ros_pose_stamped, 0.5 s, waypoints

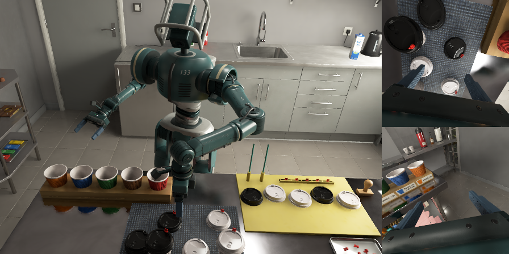R 363 -370 84, 93 -1 -38, 0 -100 0, 110. L 557 315 146, 0 0 -100, -90 -44 0, 96. Base. Camera 1187 703 898, -74 -42 -52, -51 86 3
right_pose: {position: {x: 0.3632, y: -0.3700, z: 0.0844}, orientation: {x: 0.830, y: -0.001, z: 0.558, w: 0.003}}
right_gripper: {position: 0.1100}
left_pose: {position: {x: 0.5567, y: 0.3146, z: 0.1463}, orientation: {x: 0.848, y: -0.530, z: 0.003, w: 0.000}}
left_gripper: {position: 0.0963}
base: {forward: 0.0000, left: 0.0000, turn_left: 0.000}

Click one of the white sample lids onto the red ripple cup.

right_pose: {position: {x: 0.3626, y: -0.3701, z: 0.0846}, orientation: {x: 0.830, y: -0.001, z: 0.558, w: 0.002}}
left_pose: {position: {x: 0.5563, y: 0.3144, z: 0.1466}, orientation: {x: 0.848, y: -0.530, z: 0.003, w: 0.000}}
base: {forward: -0.0608, left: 0.0746, turn_left: 0.255}
